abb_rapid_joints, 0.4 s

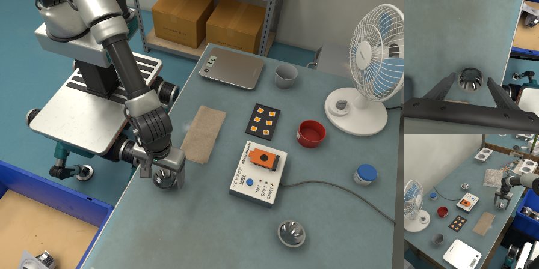R joints -59 57 -5 77 6 47 52, 353 495 38, -1 -1 -100, 0 -100 1, 94. Torso joints 187. Camera 702 757 890, -52 -21 -83, -37 93 -1
MoveAbsJ [-59.4,56.9,-5.4,76.7,6.1,47.4,52.3], vmax, fine, tool0;
g_MoveTo 94.0;
Set_torso [186.8];

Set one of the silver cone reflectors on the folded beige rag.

MoveAbsJ [-59.6,57.4,-5.5,77.1,6.1,46.0,52.6], vmax, fine, tool0;
g_MoveTo 97.0;
